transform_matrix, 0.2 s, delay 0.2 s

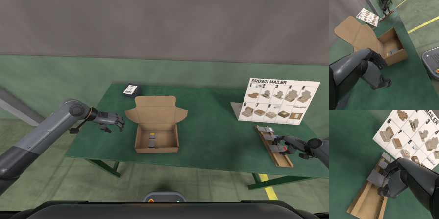R 379 -670 34, 0 0 -100, 100 -8 0, 34, tips 16 21 124, 26 72 125, 6 72 124, -14 43 56. L 439 269 144, 0 0 -100, -28 96 0, 40, tips 16 -18 124, 26 -75 125, 6 -75 124, -15 -75 121. Base. Head 0 49. Camera 128 -1 668, 66 0 -75, 0 -100 0
right matrix: 0.078 0.997 0.004 0.379 0.997 -0.078 -0.001 -0.670 0.000 0.004 -1.000 0.034; gripper: 0.034; thumb: 0.016 0.021 0.124; index: 0.026 0.072 0.125; middle: 0.006 0.072 0.124; ring: -0.014 0.043 0.056
left matrix: -0.961 -0.278 -0.004 0.439 -0.278 0.961 0.000 0.269 0.003 0.001 -1.000 0.144; gripper: 0.040; thumb: 0.016 -0.018 0.124; index: 0.026 -0.075 0.125; middle: 0.006 -0.075 0.124; ring: -0.015 -0.075 0.121
base: 0.000 0.000 0.000
head: -0.002 0.852

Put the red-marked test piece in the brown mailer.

right matrix: 0.078 0.997 0.004 0.379 0.997 -0.078 -0.001 -0.670 -0.001 0.004 -1.000 0.055; gripper: 0.020; thumb: 0.019 0.044 0.117; index: 0.025 0.060 0.122; middle: 0.006 0.061 0.121; ring: -0.013 0.043 0.056
left matrix: -0.961 -0.278 -0.003 0.439 -0.278 0.961 0.000 0.270 0.003 0.001 -1.000 0.144; gripper: 0.041; thumb: 0.017 -0.018 0.124; middle: 0.006 -0.076 0.125
head: -0.005 0.854
